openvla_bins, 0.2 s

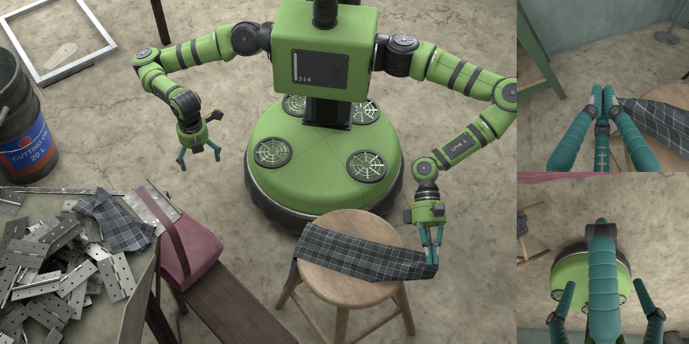R -172 -42 1722, 7 58 81, -97 -15 19, 102. L 431 220 1472, 1 97 -24, -90 -10 -43, 4. Camera 1872, -7 -58 -81

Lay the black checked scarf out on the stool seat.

128 128 128 128 128 128 255 132 128 127 128 128 128 15
